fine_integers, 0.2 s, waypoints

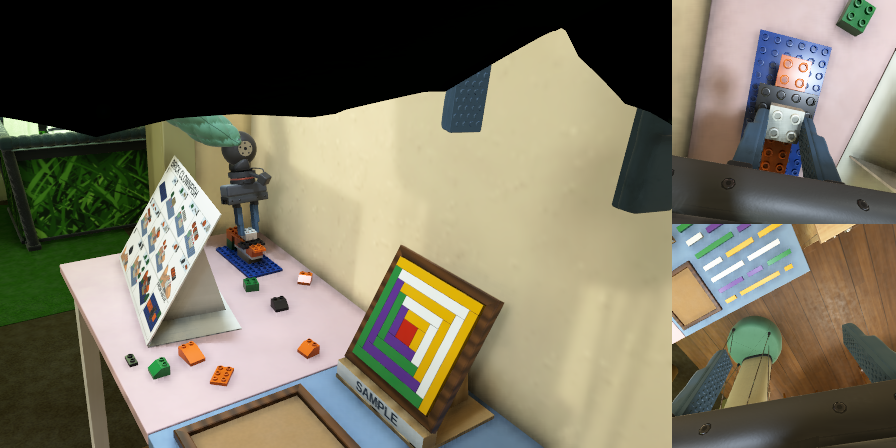R 599 -433 618, 0 0 -100, 0 -100 0, 110. L 729 707 87, 6 -25 -97, -96 -26 0, 30. Base. Camera 423 -633 672, 35 86 -38, 93 -35 6
59890,-43285,61818,31412,1,-31,11000,72943,70662,8745,23556,-17986,3065,3034,0,0,0

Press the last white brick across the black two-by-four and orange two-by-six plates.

59938,-43301,61788,31425,1,-39,11000,72964,70543,8316,23561,-17984,3062,2092,1,-1,1
